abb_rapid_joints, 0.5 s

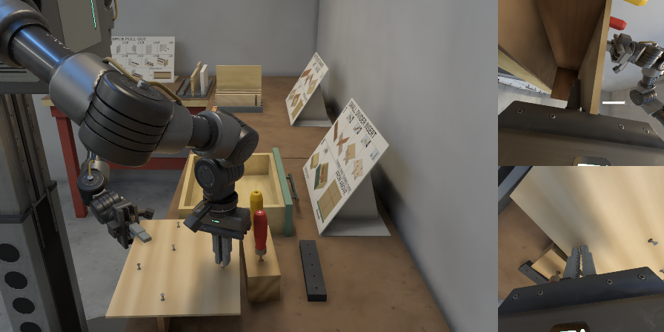R joints 66 37 -98 94 -68 -21 74, 463 -273 916, 0 1 -100, -94 35 0, 6. L joints -4 -1 -80 64 35 24 -78, 272 -172 887, 68 -74 0, 0 0 100, 5. Torso joints 940. Base. Camera 531 -995 1469, -1 91 -42, 100 2 0
T_ROB_R: MoveAbsJ [65.6,37.5,-97.9,94.1,-67.7,-20.7,74.3], vmax, fine, tool0;
T_ROB_R: g_MoveTo 6.3;
T_ROB_L: MoveAbsJ [-3.7,-1.1,-79.6,63.5,35.5,23.8,-78.4], vmax, fine, tool0;
T_ROB_L: g_MoveTo 4.8;
Set_torso [939.8];
Set_base [0.0,0.0,0.0];

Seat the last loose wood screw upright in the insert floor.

T_ROB_R: MoveAbsJ [61.9,47.5,-93.6,99.5,-55.1,-17.1,64.5], vmax, fine, tool0;
T_ROB_R: g_MoveTo 4.6;
T_ROB_L: MoveAbsJ [-3.8,-1.2,-79.5,63.5,35.6,23.8,-78.4], vmax, fine, tool0;
T_ROB_L: g_MoveTo 0.0;
